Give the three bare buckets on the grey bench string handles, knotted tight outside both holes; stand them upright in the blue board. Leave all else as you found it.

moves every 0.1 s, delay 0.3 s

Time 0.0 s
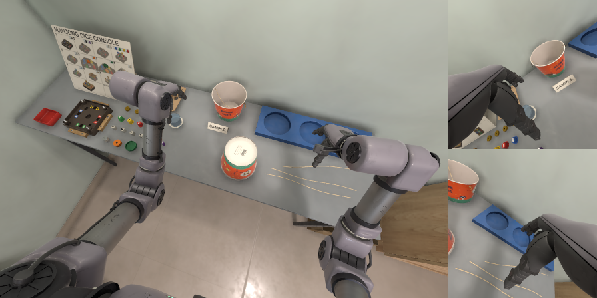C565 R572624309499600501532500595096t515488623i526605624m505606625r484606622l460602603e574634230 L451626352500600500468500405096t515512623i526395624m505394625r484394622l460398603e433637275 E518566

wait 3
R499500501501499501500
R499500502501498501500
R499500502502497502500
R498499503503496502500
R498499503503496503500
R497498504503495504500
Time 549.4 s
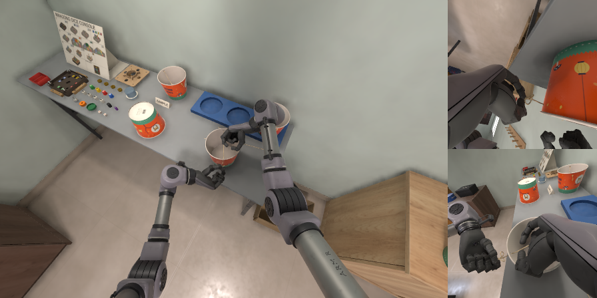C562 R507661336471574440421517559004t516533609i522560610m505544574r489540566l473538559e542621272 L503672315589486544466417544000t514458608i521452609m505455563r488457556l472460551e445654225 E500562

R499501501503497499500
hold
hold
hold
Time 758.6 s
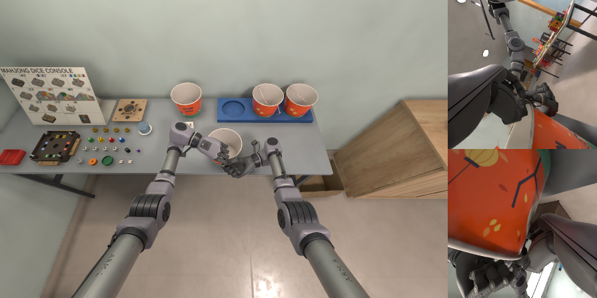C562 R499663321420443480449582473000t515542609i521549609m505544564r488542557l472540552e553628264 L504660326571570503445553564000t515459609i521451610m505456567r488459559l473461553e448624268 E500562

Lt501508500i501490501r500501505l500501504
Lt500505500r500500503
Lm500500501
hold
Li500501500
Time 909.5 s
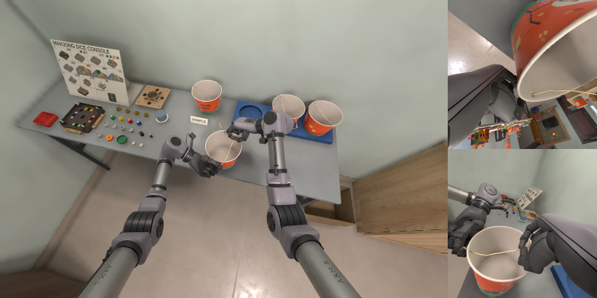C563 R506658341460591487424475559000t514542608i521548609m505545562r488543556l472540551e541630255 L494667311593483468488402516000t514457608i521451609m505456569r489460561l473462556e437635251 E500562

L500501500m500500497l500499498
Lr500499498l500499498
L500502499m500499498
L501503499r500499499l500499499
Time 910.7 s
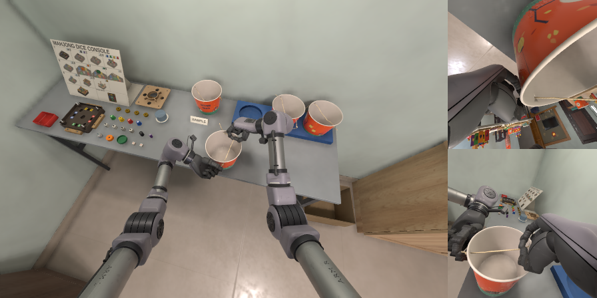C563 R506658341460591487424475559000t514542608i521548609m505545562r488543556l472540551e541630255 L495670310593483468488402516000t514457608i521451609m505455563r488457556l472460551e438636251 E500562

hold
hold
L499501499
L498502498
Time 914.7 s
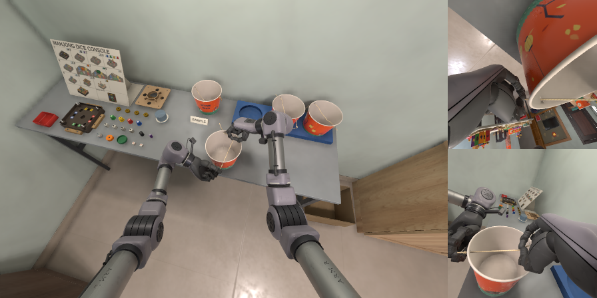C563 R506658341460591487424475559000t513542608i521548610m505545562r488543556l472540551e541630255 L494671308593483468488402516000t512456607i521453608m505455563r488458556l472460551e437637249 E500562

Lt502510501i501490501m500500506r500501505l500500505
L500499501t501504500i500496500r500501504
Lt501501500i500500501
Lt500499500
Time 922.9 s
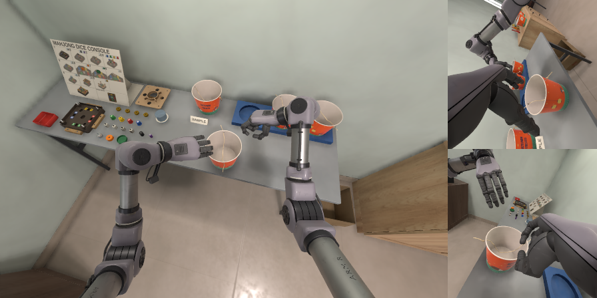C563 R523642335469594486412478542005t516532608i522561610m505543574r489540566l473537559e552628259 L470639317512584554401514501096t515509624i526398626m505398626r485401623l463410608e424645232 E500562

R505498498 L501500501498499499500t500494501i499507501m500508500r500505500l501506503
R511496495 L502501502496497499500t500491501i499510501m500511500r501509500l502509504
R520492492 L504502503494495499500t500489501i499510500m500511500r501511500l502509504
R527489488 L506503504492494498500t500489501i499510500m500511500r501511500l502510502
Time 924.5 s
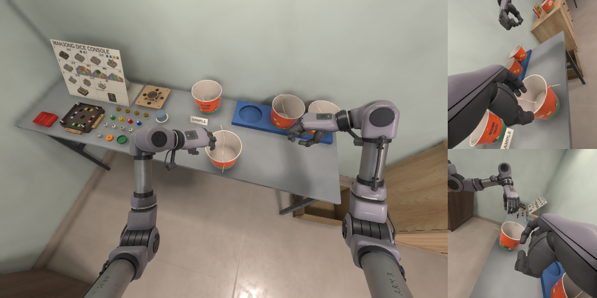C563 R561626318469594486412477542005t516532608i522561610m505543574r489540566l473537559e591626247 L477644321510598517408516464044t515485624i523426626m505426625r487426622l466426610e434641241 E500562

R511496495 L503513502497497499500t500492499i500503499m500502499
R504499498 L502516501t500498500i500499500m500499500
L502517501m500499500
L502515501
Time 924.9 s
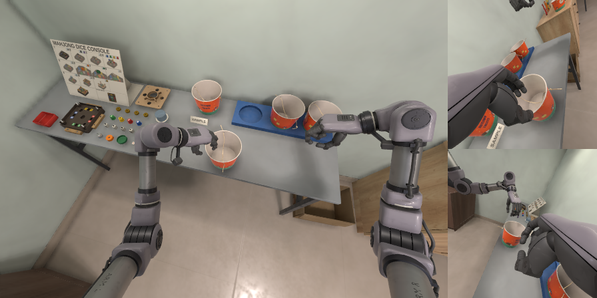C563 R571621313469594486412477542005t516532608i522561610m505543574r489540566l473537559e605619240 L480648323512599507412514454037t515480624i523429625m505427625r487426622l466426610e437641243 E500562

L501511501
L501506501t500501500
hold
L500501500
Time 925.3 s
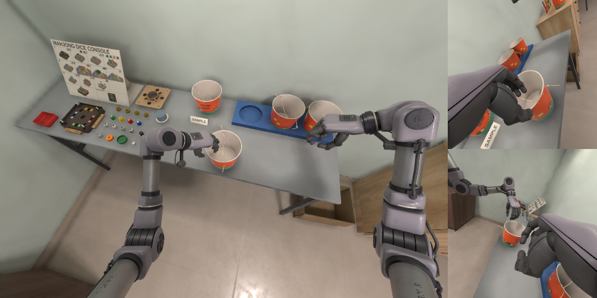C563 R571621313469594486412477542005t516532608i522561610m505543574r489540566l473537559e605619240 L480654323512599506412513454037t515479624i523427626m505427625r487426622l466426610e437642241 E500562

hold
hold
L500506500
L501513500
L502520500
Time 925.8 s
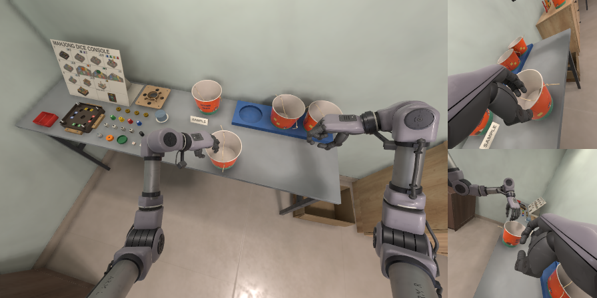C563 R571621313469594486412477542005t516532608i522561610m505543574r489540566l473537559e605619240 L480655323512599507412513454038t515480624i523427626m505427625r487426622l466426610e438642241 E500562

L502524500499500500500
L502522501
L501517501
L501512501
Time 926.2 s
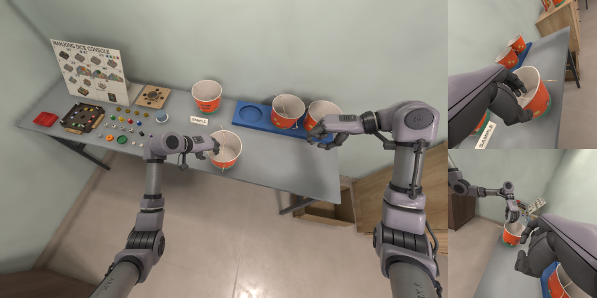C563 R571621313469594486412477542005t516532608i522561610m505543574r489540566l473537559e605619240 L481663323512599506412513454038t515480624i523427626m505427625r487426622l466426610e438643239 E500562

L501508500
hold
L500501500
hold
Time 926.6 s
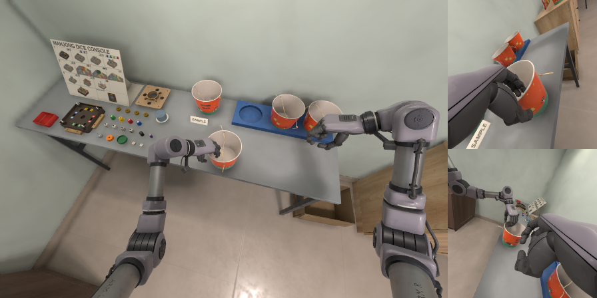C563 R571621313469594486412477542005t516532608i522561610m505543574r489540566l473537559e605619240 L481668324512599505412513454038t515480624i523427626m505427625r487426622l466426610e439644238 E500562

hold
Lt500497500i500504500m500503500r500504500l501503500
Lt500495500i499506500m500505500r500505500l501504500
Lr500505500l501504500
Lt500496500i499506500m500505500r500505500l501505500
Lt500496500i499506500m500505500r500505500l501505500
Li499506500m500505500r500505500l501505500
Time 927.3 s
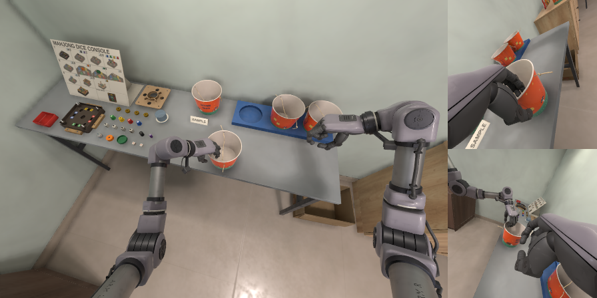C563 R571621313469594486412477542005t516532608i522561610m505543574r489540566l473537559e605619240 L482669324512599506412513454033t515477624i523430626m505429625r487429622l467428610e439644238 E500562

Lt500496500i499506500m500505500r500505500l501505500
Lt500496500i499506500m500505500r500505500l501506500
Lt500496500i499506500m500505500r500505500l501506500
Lt500496500i499507499m500505500r500505500l501506500
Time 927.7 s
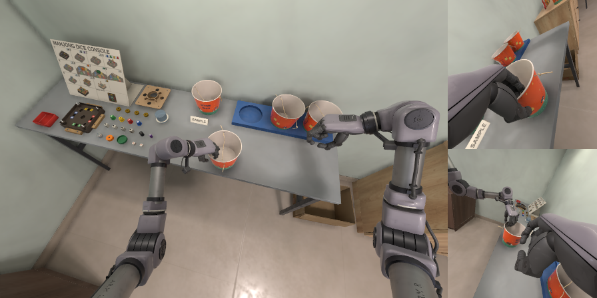C563 R571621313469594486412477542005t516532608i522561610m505543574r489540566l473537559e605619240 L482669324512599506412513454021t515472624i522438626m505436625r488436622l468435610e439644238 E500562

Lt500496500i499507499m500505500r500505500l501506500
Lt500496500m500505500r500505500l501506500
Lt500496500m500505500r500505500l501505500
Lt500496500m500505500r500505500
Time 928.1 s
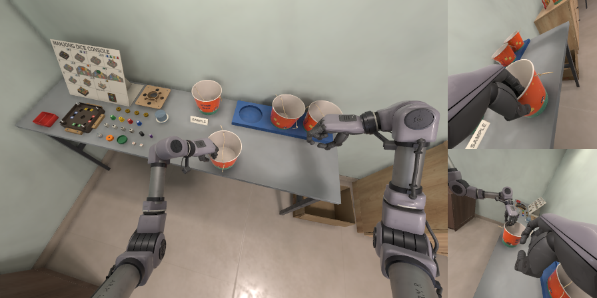C563 R571621313469594486412477542005t516532608i522561610m505543574r489540566l473537559e605619240 L482669324512599506412513454011t515468624i521444626m505441625r488441622l469441610e439644238 E500562

Lt500499500m500502500
Lt500496498i500502499m500500499r500505500l501504500
Lt500495498i500503499
Lt500494498i500504499m500501499r500504500
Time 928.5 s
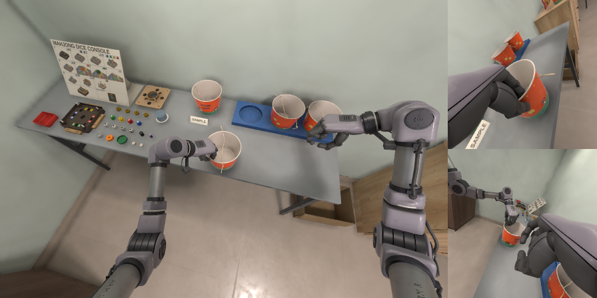C563 R571621313469594486412477542005t516532608i522561610m505543574r489540566l473537559e605619240 L482669324512599506412513454001t515464625i521449625m505448626r489448622l471447610e439644238 E500562

Ll500502499
Li500505499
hold
hold
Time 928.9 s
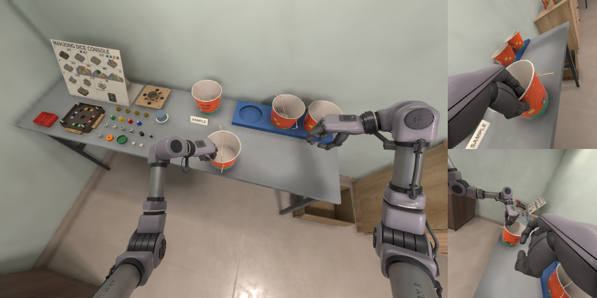C563 R571621313469594486412477542005t516532608i522561610m505543574r489540566l473537559e605619240 L482669324512599506412513454000t515463624i521449625m505447624r489452622l471450610e439644238 E500562

L500499500l499499500
L500496501
L500490501
L500484501
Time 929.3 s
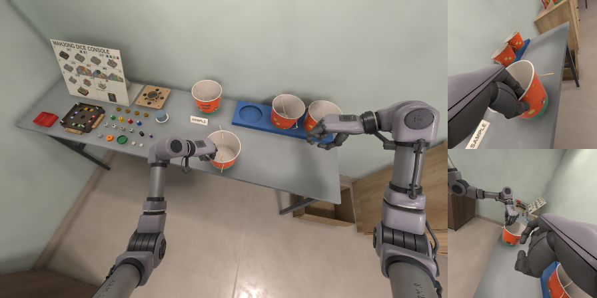C563 R571621313469594486412477542005t516532608i522561610m505543574r489540566l473537559e605619240 L482669324512599506412513454000t515464624i521449626m505449624r489453622l471451609e439644238 E500562

L500476500
L500468500
L500463500
L500465500
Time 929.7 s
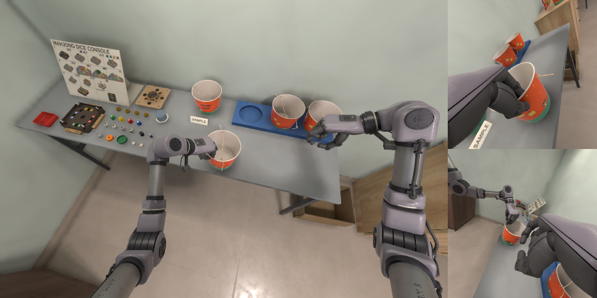C563 R571621313469594486412477542005t516532608i522561610m505543574r489540566l473537559e605619240 L482664324512599506412513454000t515464624i521449626m505449624r489453622l471449609e439643239 E500562

L500475500
L500484500
L500492500
hold
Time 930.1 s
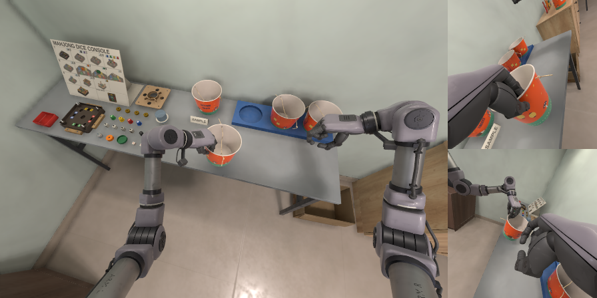C563 R571621313469594486412477542005t516532608i522561610m505543574r489540566l473537559e605619240 L482651324512599506412513454000t515464624i521449626m505449624r489453622l471449609e439641243 E500562

hold
hold
hold
hold
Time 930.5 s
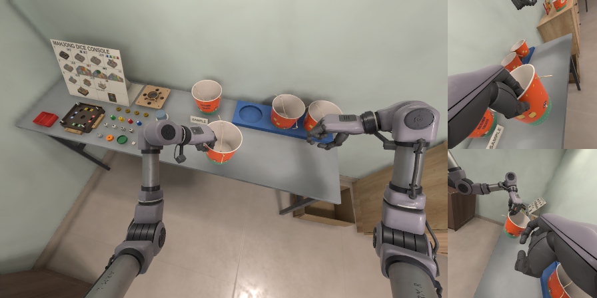C563 R571621313469594486412477542005t516532608i522561610m505543574r489540566l473537559e605619240 L482646324512599506412513454000t515464624i521449626m505449624r489453622l471449609e439639245 E500562

Lt501495499l499500500
Ll499500500
Ll499501500
Ll499501500
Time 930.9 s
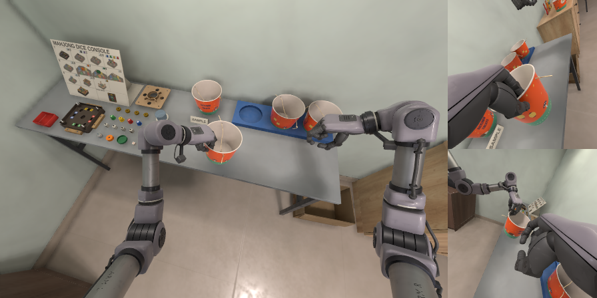C563 R571621313469594486412477542005t516532608i522561610m505543574r489540566l473537559e605619240 L482646324512599506412513454000t515464624i521449626m505449624r489453622l471449609e439639245 E500562

Li500505498l499501500
Ll499501500
L500499500l499502500
L500495502501498500500l499502499
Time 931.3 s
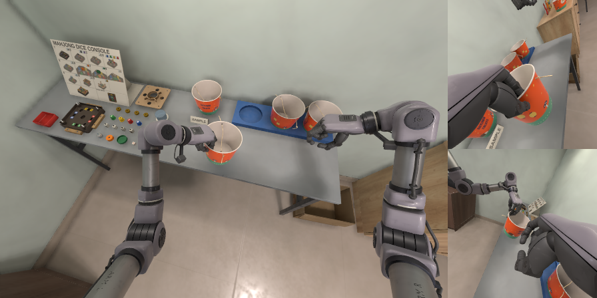C563 R571621313469594486412477542005t516532608i522561610m505543574r489540566l473537559e605619240 L482646324512599506412513454000t516464624i521449626m505449624r489453622l471449610e439639245 E500562

L501488504502495499500l499502499
L502478507502491498500l499501500
L503469510503487497500l498499500
L505465515503485497500l499500500
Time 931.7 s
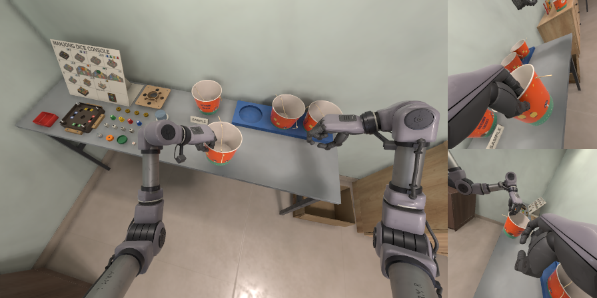C563 R571621313469594486412477542005t516532608i522561610m505543574r489540566l473537559e605619240 L482645324512599507413514452000t516464624i521450625m505449624r489453622l471449609e439639245 E500562

L506466519503484497500l499501500
L508472525504484497500l499501500
L509477530504484496500l499501500
L511482532504485496500l499502499
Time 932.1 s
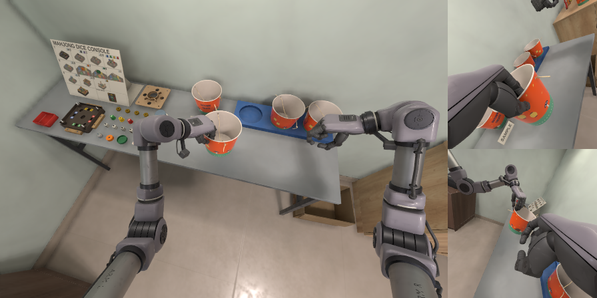C563 R571621313469594486412477542005t516532608i522561610m505543574r489540566l473537559e605619240 L483632329514598513424519438000t516464624i521450625m505449624r489453622l471448610e442636250 E500562

L510486531503487497500l499501500
L507491524502491498500l499501500
L504493516502494499500l499500500
L502497507502497500500l499502500
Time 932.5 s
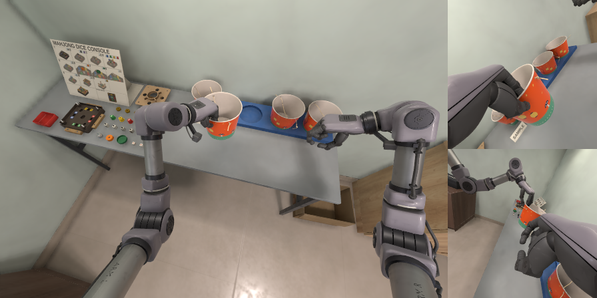C562 R573624321469594485412477541005t516532608i522561610m505543574r489540566l473537559e608622249 L488626347515597520440525424000t516464624i521450625m505449624r489453622l471449610e449635260 E500562

Ll499501500
Ll499501500
Ll499502499
Ll499502499
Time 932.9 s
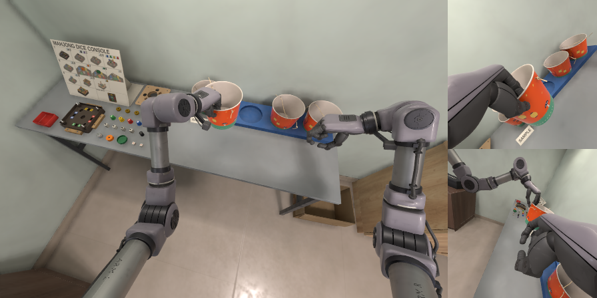C563 R571621313469594486412477542005t516532608i522561610m505543574r489540566l473537559e605619240 L489620348515596524448528420000t516464624i521450625m505449624r489453622l471449610e450629257 E500562

Ll499501500 B504498499
Ll498500500 B512492497
R501499501 Ll498500500 B524483494
Ll499501500 B535475491
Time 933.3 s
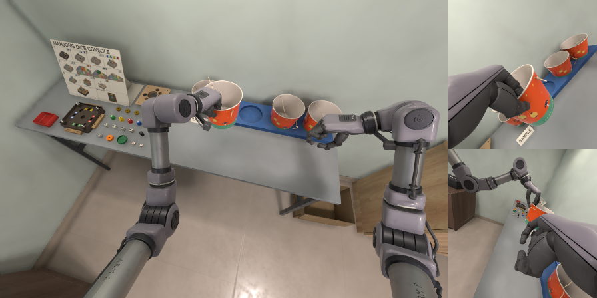C563 R571621313469594486412477542005t516532608i522561610m505543574r489540566l473537559e605619241 L489621348515596524447528420000t516464624i521450625m505449624r489453622l471450609e450629258 E500562

Lt500495498i500504498l499501500 B543469489
Ll499501500 B548465488
Lt499495499l499502499 B550464487
Ll499502500 B548466488
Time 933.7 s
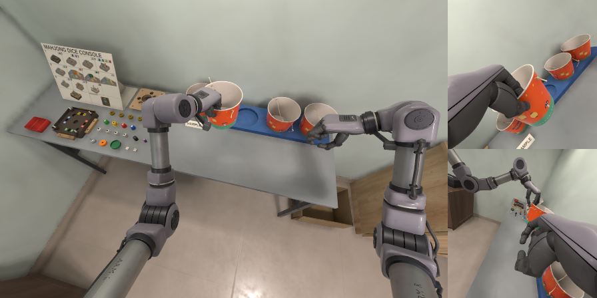C562 R577623321469594486413477543005t516532608i522561610m505543574r489540566l473537559e613620250 L495622357515596524447528420000t516464624i521450625m505449624r489453622l471449610e457631269 E500562

Ll499501500 B541471489
Li500505498l499500500 B531477492
Ll499502499 B520486495
Ll499502500 B508494498
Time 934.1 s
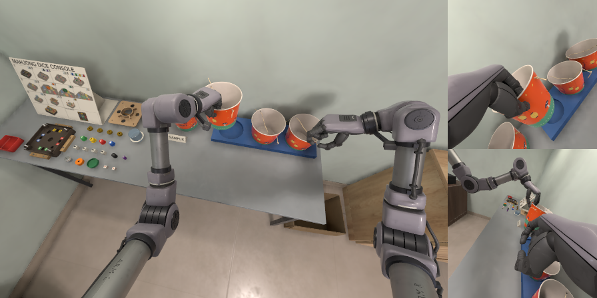C562 R586621322468594487413477544005t516532608i522561610m505543574r489540566l473537559e620619250 L504621359515596524446529421000t515463624i521449625m505449624r489453622l471449610e465630270 E500562

Ll498501500
Lt500495498l498501500
Ll499502499
Ll498502500
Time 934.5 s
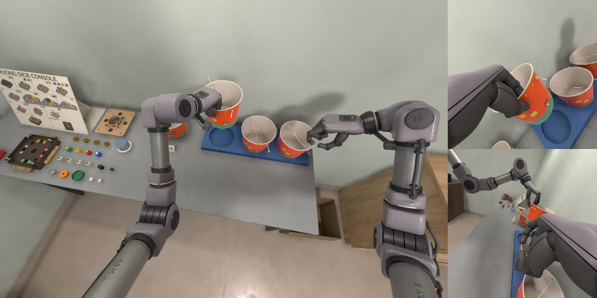C562 R575622319469594486412477542005t516532608i522561610m505543574r489540566l473537559e609620246 L492622354514596524448528419000t515463624i521449625m505449624r489453622l471449610e453631262 E500562

Ll498501500
Ll498500500
Ll498502499
Ll498502500
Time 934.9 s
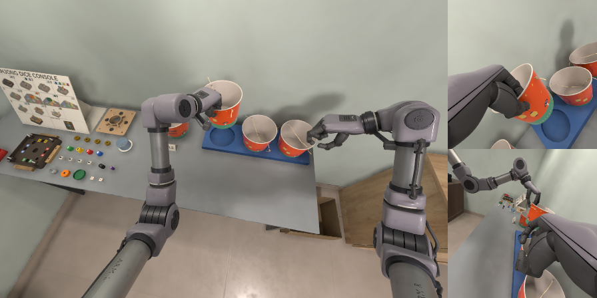C562 R580626318469594486412477542005t516532608i522561610m505543574r489540566l473537559e614624245 L497625352515596524448528419000t515463624i521449625m505449624r489453622l471450610e459634261 E500562

Ll498501500
Ll498501500
Ll498502499
Lt501495499l498502499
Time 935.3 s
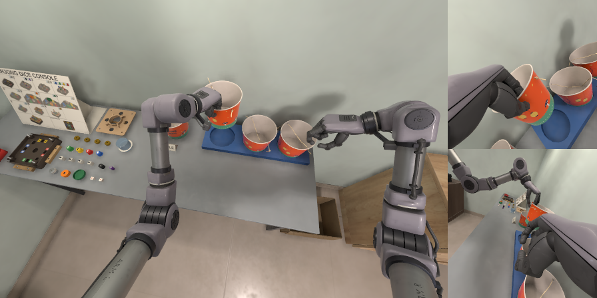C562 R580626318469594486412477542005t516532608i522561610m505543574r489540566l473537559e614624245 L497625352515596524448528419000t515463624i521449625m505449624r489453622l471450610e459634261 E500562

Ll498501500
Ll498500500
Lt500495499l498500500
L500504500l498501500
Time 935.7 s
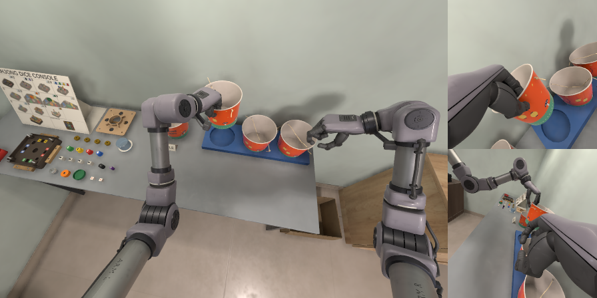C562 R580626318469594486412477542005t516532608i522561610m505543574r489540566l473537559e614624245 L497625352515596524448528419000t516464624i521449625m505449624r489453622l471450609e459634261 E500562

L500510500l498501500
L501521500501500501500l498501500
L501532500502500502500l498501500
L501541499503499503500l498501500
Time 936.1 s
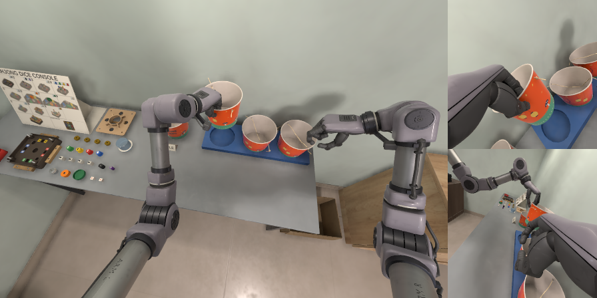C562 R580626318469594486412477542005t516532608i522561610m505543574r489540566l473537559e614624245 L497626352515596524448528419000t516463624i521449625m505449624r489453622l471449610e459634261 E500562

L501545499503499503500l498501500
L502546500503500503500l498502499
L501544500502500503500l498502499
L501539500502499502500l498501500
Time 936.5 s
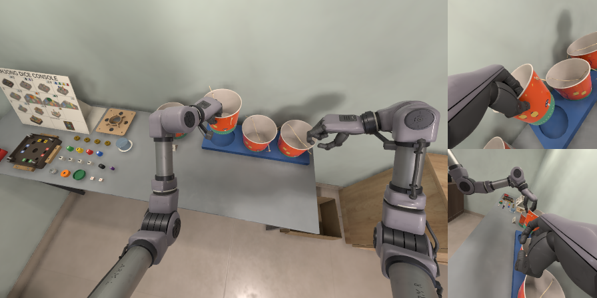C562 R580626318469594486412477542005t516532608i522561610m505543574r489540566l473537559e614624245 L497638352512596527448529420000t516463624i521449625m505449624r489453622l471449610e460639255 E500562

L500532500l498500500
L500522500l498500500
L500513500l498501500
L500506500l498501500
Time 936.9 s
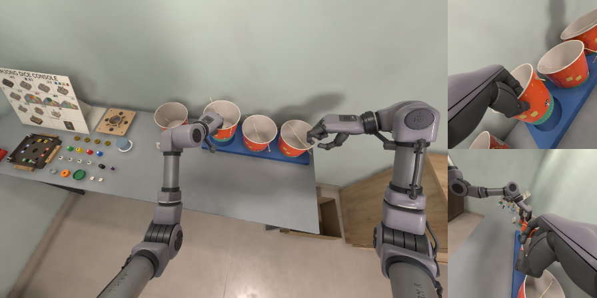C562 R580626318469594486412477542005t516532608i522561610m505543574r489540566l473537559e614624245 L498658353508595530447529420000t516463624i521449625m505449624r489453622l471449610e461645246 E500562

Ll498501500
Ll498502500
Ll498501500
Ll498502500
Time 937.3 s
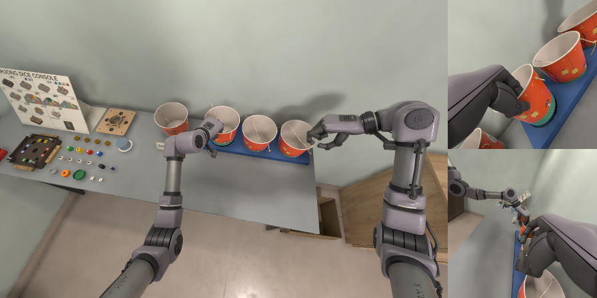C562 R580626318469594486412477542005t516532608i522561610m505543574r489540566l473537559e614624245 L498664353508595530447530420000t516463624i521449625m505449624r489453622l471448610e461646245 E500562

Ll498502499
Ll498502499
L500501500l498502500
L500503500501500501500l498500500
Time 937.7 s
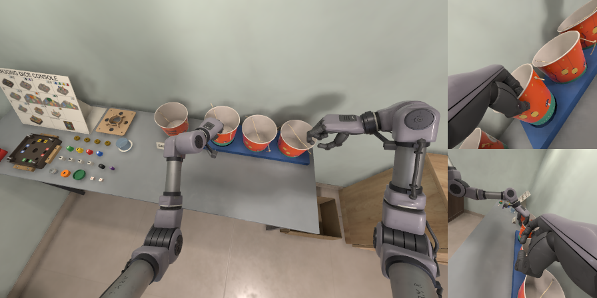C562 R580626318469594486412477542005t516532608i522561610m505543574r489540566l473537559e614624245 L498664352508595530447530420000t516463624i521449625m505449624r489453622l471449610e460646245 E500562

L499507500l498500500
L499510500502500500500l498502500
L499512500l498501500
L500513500l498501500
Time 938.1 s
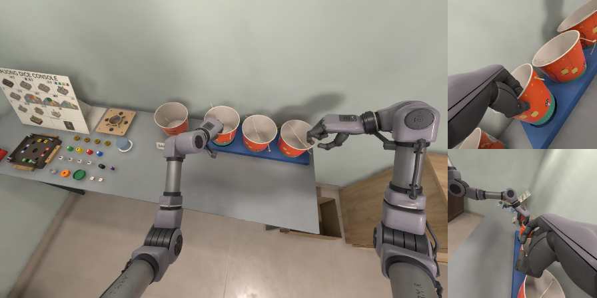C562 R580626318469594486412477542005t516532608i522561610m505543574r489540566l473537559e614624245 L498665353507595531447530421000t516463624i521449625m505449624r489453622l471449610e461646244 E500562

L500511500l498502499
L500509500l498502500
L500506500l498501500
Ll498501500
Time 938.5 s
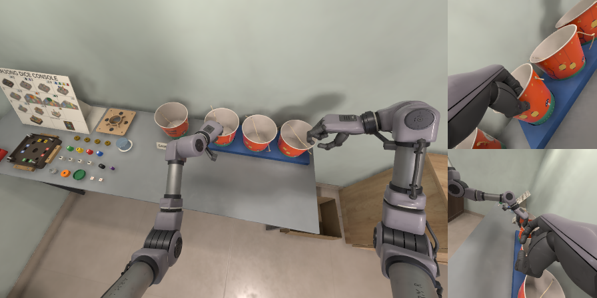C562 R580626318469594486412477542005t516532608i522561610m505543574r489540566l473537559e614624245 L497670353507594532447531421000t516463624i521449625m505449624r489453622l471449610e460647243 E500562

L500500500t499495499l498502499
L500500500l498502500
Ll498501500
Lt500495498l498500500
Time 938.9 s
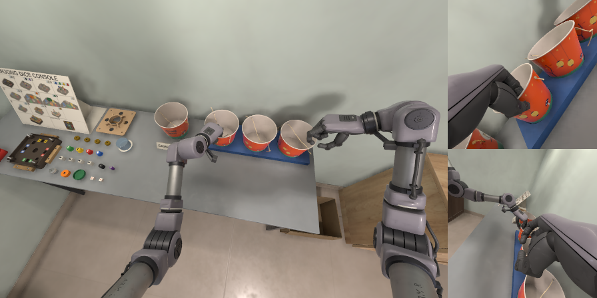C562 R580626318469594486412477542005t516532608i522561610m505543574r489540566l473537559e614624245 L497672353507594532447531421000t516463624i521449625m505449624r489453622l471449610e460647243 E500562

Ll498502499
Lt500497499i500503499l499501500
Lt500499500i500501500
Lt500500501i500499500l500499500
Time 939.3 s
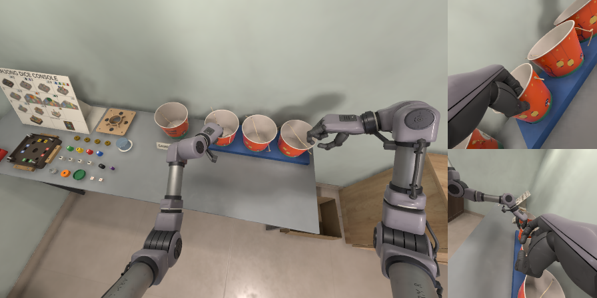C562 R580626318469594486412477542005t516532608i522561610m505543574r489540566l473537559e614624245 L497672353507594532447531421000t515463625i521449625m505449624r489453622l471449610e460647243 E500562

Lt500501500m500499500r500499500l500499500
Lt500501500i500499500m500498500r500498500l500498500
Lt500501500i500499500
Lt500504500i500496500m500496500r500496500l499496500
